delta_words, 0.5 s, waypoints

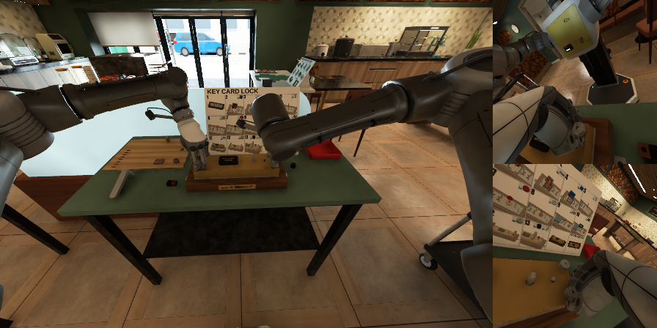R 102 347 457, -1 100 0, 59 0 81, 17, tips 16 33 134, 26 66 136, 7 65 135, -11 47 60. L -169 347 444, 1 100 0, -64 0 77, 16, tips 16 -33 134, 26 -66 135, 7 -64 135, -11 -47 60. Base. Camera 442, 0 62 79, 100 0 0

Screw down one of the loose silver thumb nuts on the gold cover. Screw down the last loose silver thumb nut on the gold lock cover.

R left 1 up 1 away 2 ccw 7 open 3t500499500i500501500m500501500r500500500 L left 2 up 1 away 1 ccw 7 open 3t500501500i500499500m500499500r500500500 B500500500
